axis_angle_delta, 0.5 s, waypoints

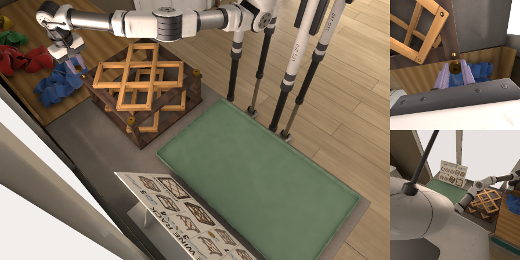R 823 -351 192, 0 1 -100, 100 5 0, 26. Base. Camera 1024 527 934, -35 -41 -84, -72 70 -4

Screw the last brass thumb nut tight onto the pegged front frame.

position: -0.1 1.7 -0.5; rotation: -0.44 0.58 -0.68 0.1; gripper: 0.0
base: 0.0 0.0 0.0
